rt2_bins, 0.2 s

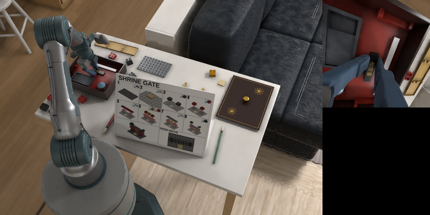R 615 92 29, 19 -5 -98, 91 -35 20, 18. Base. Camera -528 -422 1376, 56 10 -82, 7 -100 -7

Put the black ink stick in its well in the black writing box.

0 128 128 128 128 128 129 254 128 128 128
